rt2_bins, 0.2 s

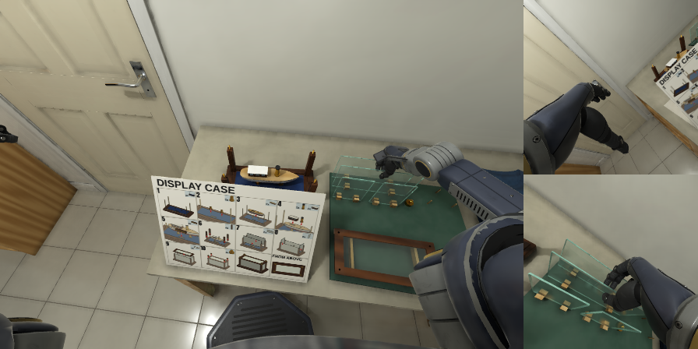R 451 -450 927, -1 0 -100, 95 -30 0, 13, tips 15 33 124, 24 61 125, 6 61 125, -10 40 66, -21 39 60. L 381 406 1232, 18 -11 -98, -85 49 -21, 96, tips 15 12 123, 21 -106 124, 4 -106 125, -13 -107 122, -28 -104 102. Base. Head -9 56. Camera 102 -10 1533, 54 -8 -83, -15 -99 0

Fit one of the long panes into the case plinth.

0 128 128 128 128 128 128 231 128 130 128 128 127 128 128 127 128 128 128 128 128 128 128 128 128 128 128 128 128 0 128 128 128 128 128 128 128 128 128 128 128 128 128 128 128 128 128 128 128 128
